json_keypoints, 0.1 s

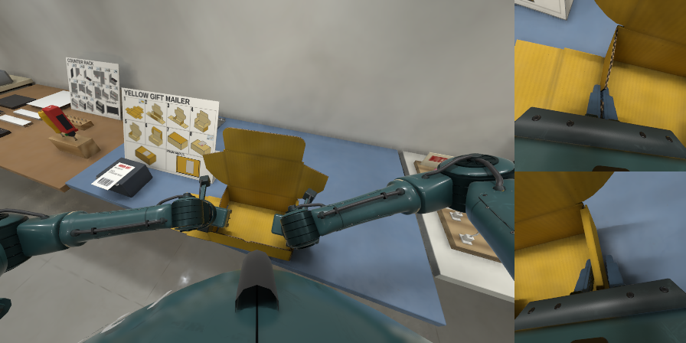R 377 -106 34, 46 -12 -88, -25 -97 0, 22. L 431 117 27, 52 -14 -84, -25 -97 0, 3. Base. Head 0 45. Camera 110 0 540, 71 0 -71, 0 -100 0
{"right": {"points": [322.1, -91.5, 140.3, 382.1, -85.9, 34.4, 371.4, -126.7, 34.6]}, "left": {"points": [368.6, 133.4, 128.6, 428.2, 106.0, 27.5, 433.8, 127.8, 27.5]}, "base": [0.0, 0.0, 0.000], "head": [-0.001, 0.784]}

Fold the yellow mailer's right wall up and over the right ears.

{"right": {"points": [323.0, -91.5, 140.2, 380.3, -96.6, 34.4, 375.1, -116.0, 34.4]}, "left": {"points": [367.3, 134.3, 122.9, 424.9, 95.8, 22.3, 436.4, 139.9, 22.3]}, "base": [0.0, 0.1, 0.000], "head": [-0.003, 0.784]}
